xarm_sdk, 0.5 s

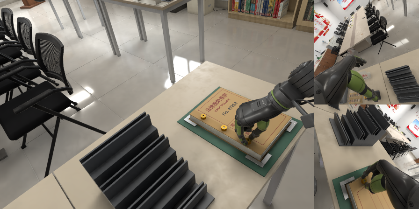R 330 -291 49, 0 1 -100, 93 38 0, 0, tips 5 37 124, 25 55 125, 7 45 69, -10 41 62, -21 40 57. L 515 29 540, 0 0 -100, -100 0 0, 96, tips 15 12 123, 21 -106 124, 4 -106 125, -13 -107 122, -28 -104 102. Camera 270 132 567, 49 -57 -66, -83 -53 -16
right.set_servo_cartesian([330.4, -290.6, 49.2, 179.7, -0.3, 112.1])
right.set_gripper_position(0)
right.move_thumb(5.4, 37.1, 123.8)
right.move_index(24.9, 54.7, 125.2)
right.move_middle(6.6, 44.7, 69.1)
right.move_ring(-9.7, 41.2, 61.7)
right.move_little(-21.1, 39.6, 56.7)
left.set_servo_cartesian([514.9, 29.0, 540.4, 179.9, 0.1, -90.0])
left.set_gripper_position(850)
left.move_thumb(15.0, 12.0, 123.1)
left.move_index(21.1, -105.6, 124.2)
left.move_middle(4.0, -106.2, 125.3)
left.move_ring(-12.6, -106.9, 121.5)
left.move_little(-28.2, -104.4, 102.2)

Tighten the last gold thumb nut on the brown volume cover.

right.set_servo_cartesian([330.2, -290.3, 49.2, 179.7, -0.3, 112.1])
right.move_thumb(19.5, 48.2, 119.6)
right.move_index(18.3, 44.1, 120.3)
right.move_middle(6.6, 44.6, 68.3)
right.move_ring(-9.8, 40.9, 60.9)
right.move_little(-21.0, 39.6, 56.8)
left.set_servo_cartesian([515.0, 29.3, 540.4, 179.9, 0.1, -90.0])
